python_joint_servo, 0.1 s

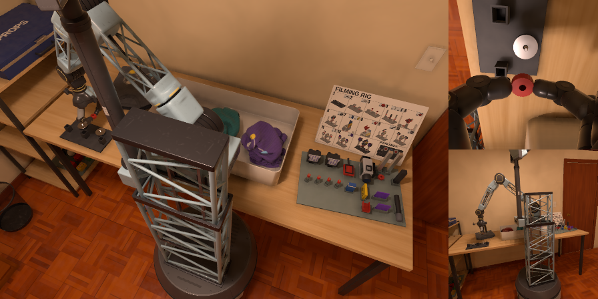R joints -81 42 -4 104 5 34 75, 196 643 143, 0 0 -100, 100 -1 0, 23, tips 0 -25 157, 30 106 172, 0 21 160, -30 99 175. Torso joints 580. Base. Camera -507 -310 1181, 57 22 -79, 36 -93 0
arm.servo_j([-1.418, 0.736, -0.073, 1.823, 0.089, 0.587, 1.300])
arm.gripper.move(0.023)
arm.move_thumb(0.000, -0.025, 0.157)
arm.move_index(0.030, 0.106, 0.172)
arm.move_middle(0.000, 0.021, 0.160)
arm.move_ring(-0.030, 0.099, 0.175)
torso.move(0.580)
base.move(0.000, 0.000, 0.000)

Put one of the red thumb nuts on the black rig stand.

arm.servo_j([-1.407, 0.790, -0.062, 1.823, 0.096, 0.523, 1.289])
arm.gripper.move(0.008)
arm.move_thumb(0.000, -0.022, 0.156)
arm.move_index(0.030, 0.108, 0.171)
arm.move_middle(0.000, 0.016, 0.158)
